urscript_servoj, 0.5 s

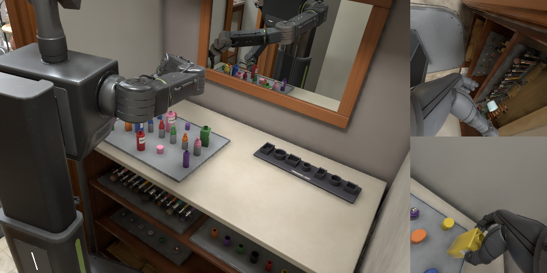R joints 80 13 -94 54 105 -46 -32, 632 16 915, 0 0 -100, 41 91 0, 45, tips 13 8 105, 20 65 106, 5 66 105, -8 34 56, -18 33 50. L joints -54 7 2 98 106 -49 56, 147 115 714, 64 -73 22, -5 25 97, 81, tips 13 10 103, 18 -89 104, 3 -90 105, -11 -90 102, -24 -88 86. Torso joints 743. Base. Camera -605 -594 1621, 80 23 -56, 32 -94 8
servoj([1.3963, 0.2192, -1.6357, 0.9460, 1.8243, -0.8110, -0.5667]) # right
rq_move(113) # right
set_thumb([0.013, 0.008, 0.105]) # right
set_index([0.020, 0.065, 0.106]) # right
set_middle([0.005, 0.066, 0.105]) # right
set_ring([-0.008, 0.034, 0.056]) # right
set_little([-0.018, 0.033, 0.050]) # right
servoj([-0.9503, 0.1235, 0.0400, 1.7022, 1.8575, -0.8626, 0.9709]) # left
rq_move(0) # left
set_thumb([0.013, 0.010, 0.103]) # left
set_index([0.018, -0.089, 0.104]) # left
set_middle([0.003, -0.090, 0.105]) # left
set_ring([-0.011, -0.090, 0.102]) # left
set_little([-0.024, -0.088, 0.086]) # left
set_torso([0.743])
set_base([0.000, 0.000, 0.0000])

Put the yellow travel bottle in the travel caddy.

servoj([1.5699, 0.5612, -1.7564, 1.3792, 1.6730, -0.7427, -0.1045]) # right
rq_move(172) # right
set_thumb([0.014, 0.025, 0.102]) # right
set_index([0.019, 0.057, 0.104]) # right
set_middle([0.005, 0.058, 0.103]) # right
set_ring([-0.008, 0.034, 0.052]) # right
set_little([-0.017, 0.034, 0.047]) # right
servoj([-0.9522, 0.1240, 0.0400, 1.7055, 1.8571, -0.8619, 0.9726]) # left
set_base([0.000, 0.000, 0.0004])
